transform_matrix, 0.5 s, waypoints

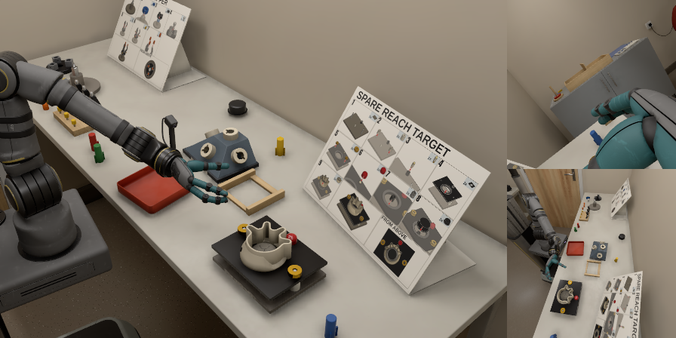R 392 -304 215, 85 -50 -17, -51 -86 -3, 81, tips 13 -10 103, 18 89 104, 3 90 105. Base. Camera -2 -1106 870, 41 71 -58, 86 -51 -1
matrix: 0.131 -0.511 0.849 0.392 -0.109 -0.859 -0.500 -0.304 0.985 -0.027 -0.168 0.215; gripper: 0.081; thumb: 0.013 -0.010 0.103; index: 0.018 0.089 0.104; middle: 0.003 0.090 0.105
base: 0.000 0.000 0.000

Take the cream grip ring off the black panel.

matrix: 0.396 0.033 0.917 0.405 0.058 -0.998 0.011 -0.362 0.916 0.048 -0.398 0.194
